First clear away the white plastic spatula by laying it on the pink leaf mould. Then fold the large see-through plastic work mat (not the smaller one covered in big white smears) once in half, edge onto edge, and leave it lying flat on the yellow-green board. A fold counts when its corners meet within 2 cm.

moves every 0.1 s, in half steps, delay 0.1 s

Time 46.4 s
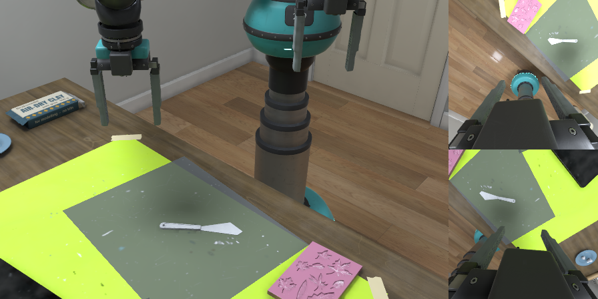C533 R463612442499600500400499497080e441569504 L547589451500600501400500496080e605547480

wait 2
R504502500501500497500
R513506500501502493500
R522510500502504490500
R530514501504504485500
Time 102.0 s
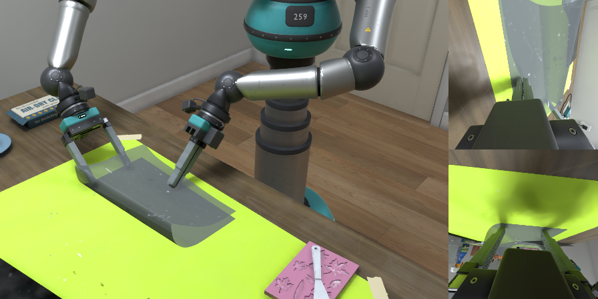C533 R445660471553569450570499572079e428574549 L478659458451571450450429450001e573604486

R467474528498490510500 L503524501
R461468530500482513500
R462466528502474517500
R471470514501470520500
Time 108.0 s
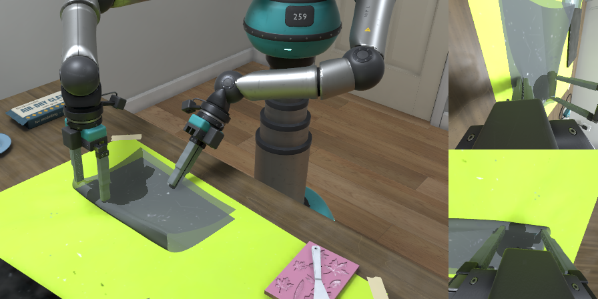C533 R438655450495600495427500569079e434576517 L478659458451571449450429450001e573604486

R498530496
R499528498
R499526498500500500500
R500528500
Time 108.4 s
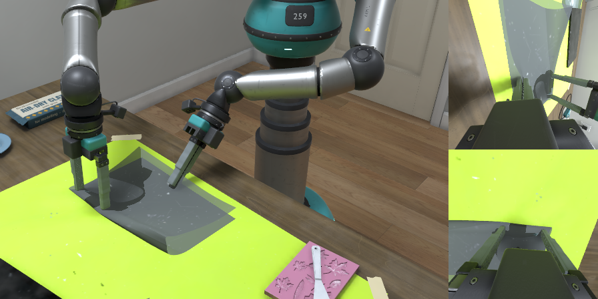C533 R437659449495600495427500569079e434577516 L478659458451571449450429450001e573604486

R501528502
R501528502
hold
R502522504
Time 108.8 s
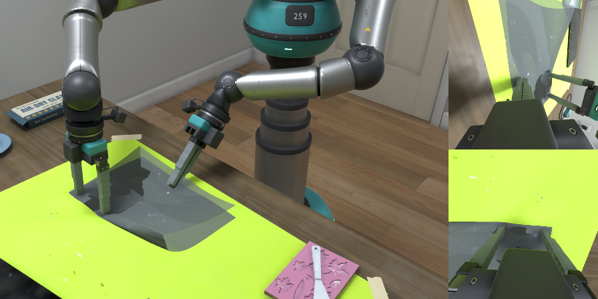C533 R437661449495600494427500569079e435578515 L478659458451571449450429450001e573604486

hold
R502520504
R502510504
R502494504
R505468502
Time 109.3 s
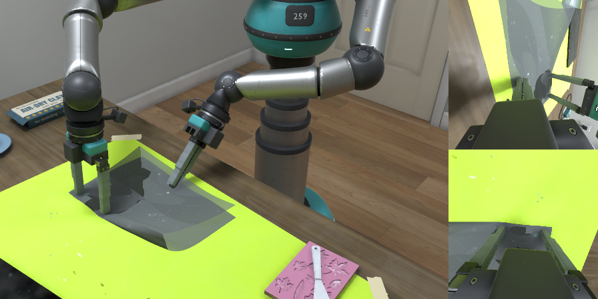C533 R437661449494600495427500569079e435578515 L478659458451571449450429450001e573604486

R512446496
R532442475
R553448454
R568460439
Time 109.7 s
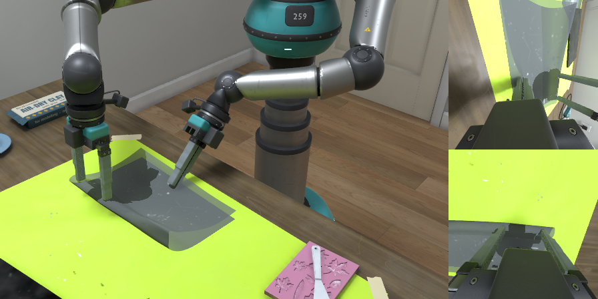C533 R441651447495600495427500569079e435575515 L478659458451571449450429450001e573604486

R574468434e539492431
R577476430e548492427
R575486427e558496424
R573496426501500497500e566502427
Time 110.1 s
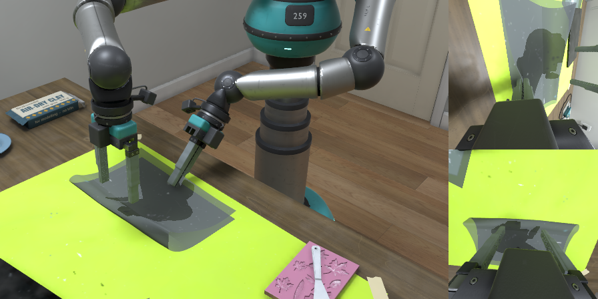C533 R457643433495600495428500569079e443574501 L478659458451571450450429450001e573604486

R566504431e567504438
R545524451
R519540471
R499548485
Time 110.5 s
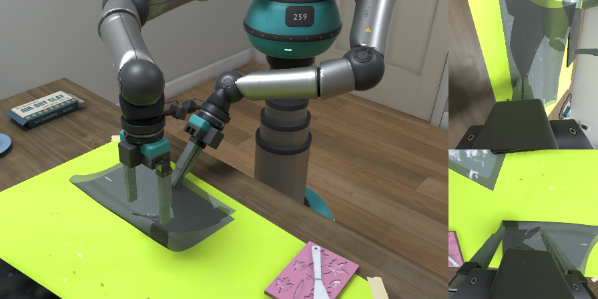C533 R471644419496600496428500569079e457575487 L478659458451571449450429450001e573604486

R493546490
R492540493
R495534494
R494530496
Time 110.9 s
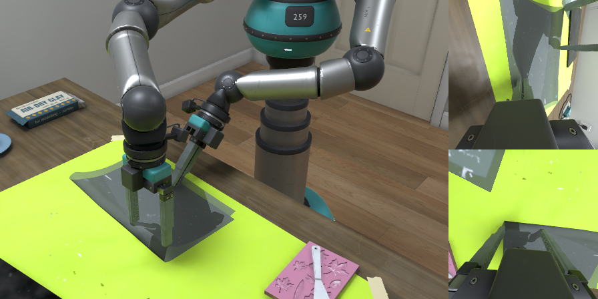C533 R470653417496600495428500569079e461580485 L478659458451571450450429450001e573604486

R494530496
R496530497
R497528499
R500528500
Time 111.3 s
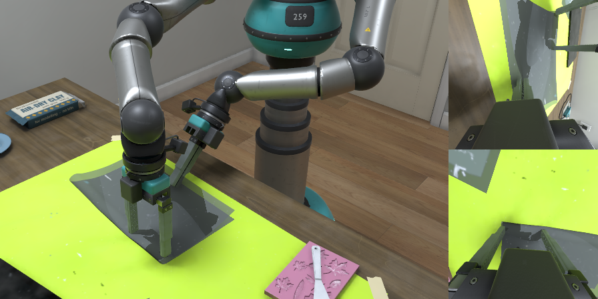C533 R470658416496600495427500569080e463583484 L478659458451571450450429450001e573604486

R501532502
R501534502
R502532504
R502530504
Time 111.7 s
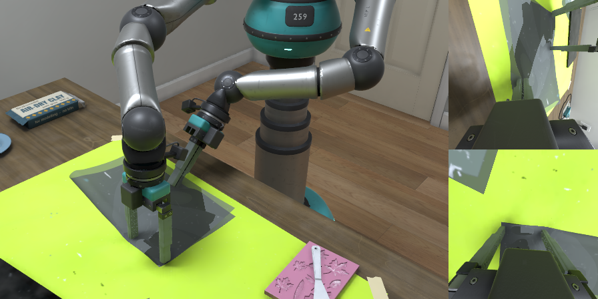C533 R469661416495600495428500569079e464584484 L478659458451571449450429450001e573604486

hold
hold
R502518504 L500518500504500498500
R502504504 L499510498500500500500
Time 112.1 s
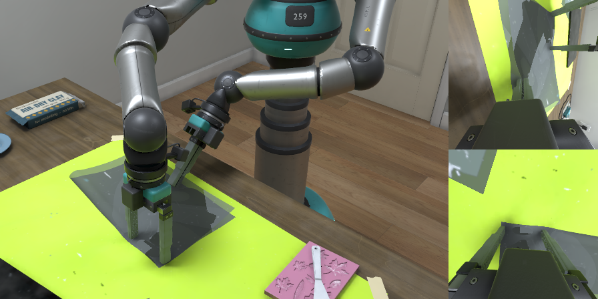C533 R469661416494600495428499569079e465584483 L478659458451571449450429450001e573604486

R501480502 L497502495499500503500
R499456503 L495492494497500504500
R493440508e472464512 L496484496496500504500
R486432516 L495482498496500504513
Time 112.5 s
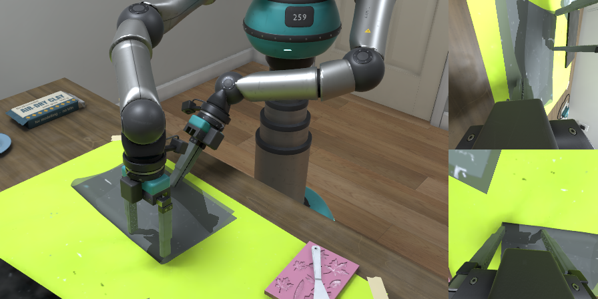C533 R470656416495600496427499569079e462582484 L477659457450569448452428450001e573605486

R470440538 L498488496497500504500
R455454558 L499494498
R445462570500500500500
R445466574 L501496502
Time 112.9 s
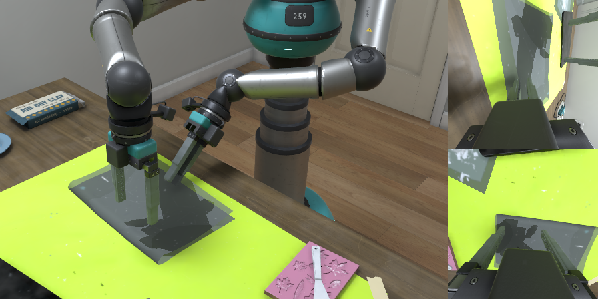C533 R463643424495600495428500569079e451575492 L477656457448567447454426452014e574604486

R444468572500500500500 L509494509
R443468573 L518492518
R444468575 L527488527498500501500
R444468575 L534484532498500501506e530490488
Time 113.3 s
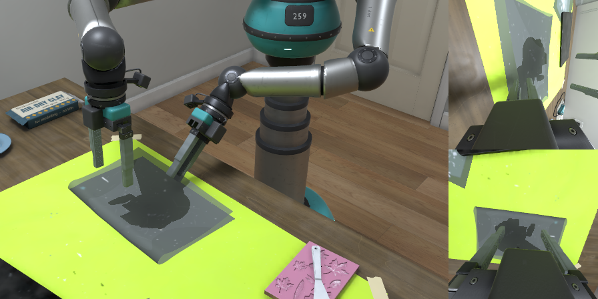C533 R451636440495600494428500569079e437572509 L479655459448567447453426452014e576604485

R443466573 L538474532e529476481
R444468572 L541460524501500497519
R449472568 L545444514506500495500
R455476558501500502500 L546432502507498492529
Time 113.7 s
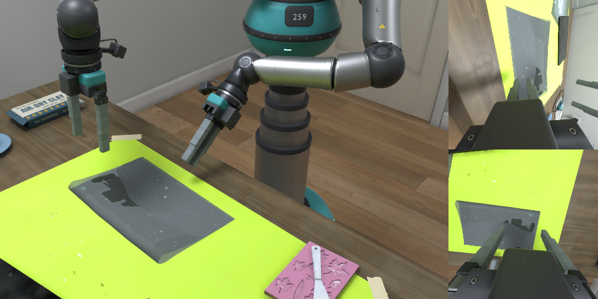C533 R438629457496600495428501569079e430570527 L487649466448566446453425453016e583600482

R468482543 L543428497509498491500
R479490526 L538432496509500491516
R490496512 L530448496505500493500
L520468499503498496500
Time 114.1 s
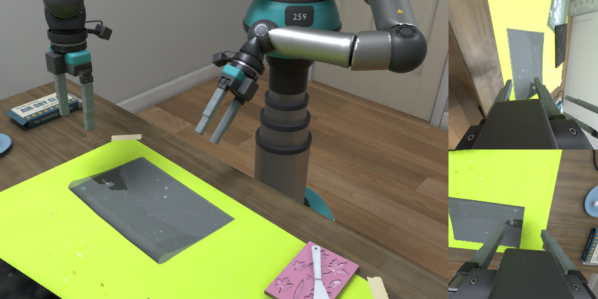C533 R431624467495600495428500569079e428570537 L497632466453573451449432448050e590588477

L509486500
hold
hold
hold
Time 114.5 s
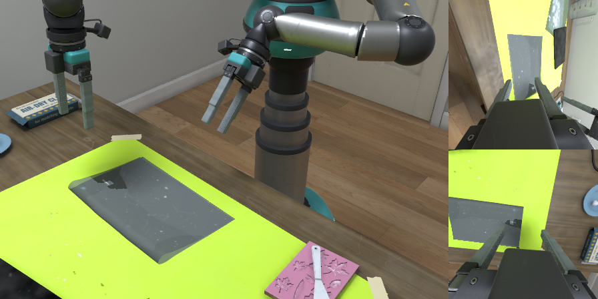C533 R431624467495600495428500569079e428570537 L499629466454574451449433446050e591586477

hold
hold
hold
hold
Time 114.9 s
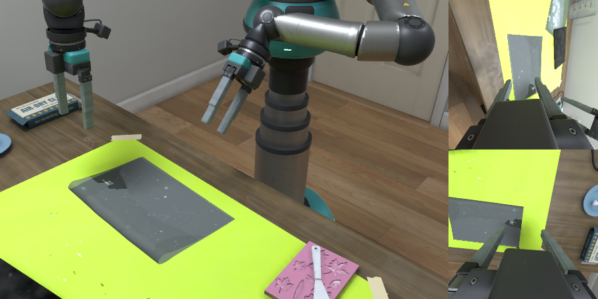C533 R431624467495600495428500569079e428570537 L499629466454574451449433446050e591586477

hold
hold
hold
hold
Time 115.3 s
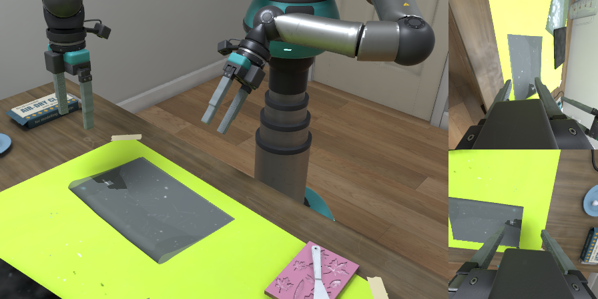C533 R431624467495600495428500569079e428570537 L499629466454574451449433446050e591586477

done
